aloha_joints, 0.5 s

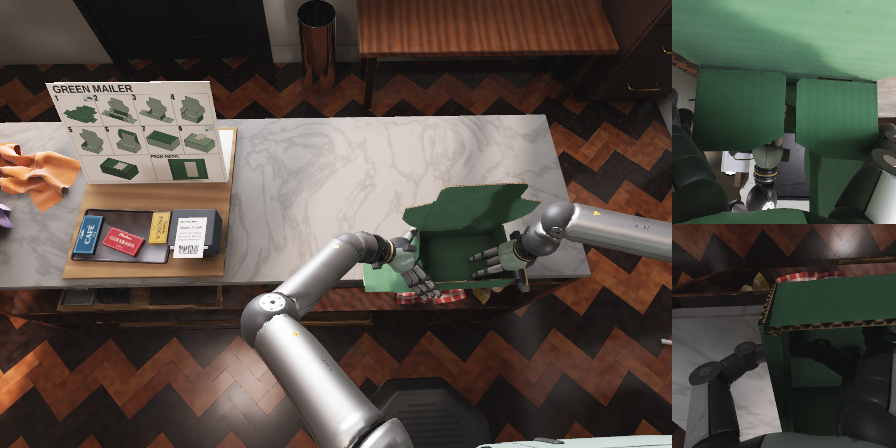R joints 77 27 -109 87 -64 -13 59, 522 -146 867, 5 -2 -100, -1 100 -2, 8, tips 0 -14 129, 23 80 144, 0 12 129, -23 78 145. L joints 63 40 -103 79 -21 29 -47, 539 63 893, 2 -82 -57, 100 2 0, 126, tips 0 100 127, 23 -100 130, 0 -95 133, -23 -102 130. Torso joints 866. Base. Camera 200 338 1940, 40 -2 -92, -4 -100 1
[1.108, 0.703, -1.792, 1.373, -0.374, 0.512, -0.820, 1.00, 0.000, 0.100, 0.127, 0.023, -0.100, 0.130, 0.000, -0.095, 0.133, -0.023, -0.102, 0.130, 1.349, 0.467, -1.897, 1.521, -1.122, -0.227, 1.031, 0.06, 0.000, -0.014, 0.129, 0.023, 0.080, 0.144, 0.000, 0.012, 0.129, -0.023, 0.078, 0.145, 0.866, 0.000, 0.000, 0.000]

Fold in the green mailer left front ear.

[1.103, 0.697, -1.796, 1.368, -0.369, 0.512, -0.830, 1.00, 0.000, 0.097, 0.130, 0.023, -0.100, 0.130, 0.000, -0.096, 0.134, -0.023, -0.101, 0.130, 1.352, 0.449, -1.901, 1.515, -1.136, -0.241, 1.052, 0.17, 0.000, -0.021, 0.128, 0.023, 0.102, 0.130, 0.000, 0.017, 0.129, -0.023, 0.097, 0.133, 0.866, 0.000, 0.000, -0.001]
